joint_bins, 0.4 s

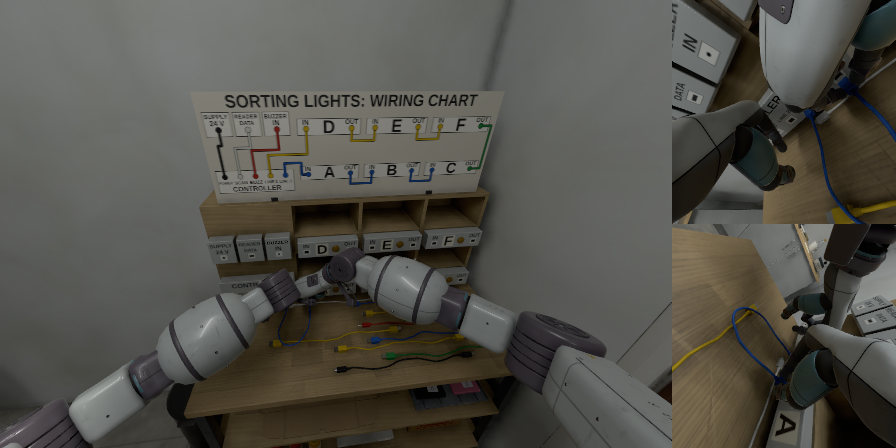R joints 74 24 -74 82 74 -44 -57, 780 90 60, 47 7 -88, -13 99 1, 2, tips 22 43 153, 24 75 155, 9 56 79. L joints 54 35 -54 102 5 -97 53, 724 235 61, -1 38 -92, -96 -26 -10, 14, tips 21 -34 153, 23 -82 155, 9 -54 92. Torso joints 540. Base. Head 0 29. Camera 157 0 695, 88 0 -48, 0 -100 0

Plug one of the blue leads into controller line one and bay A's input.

127 128 129 127 130 130 126 0 128 128 128 128 128 128 128 128 128 128 128 128 128 128 128 128 30 128 128 128 128 128 128 128 128 128 128 128 128 128 128 128
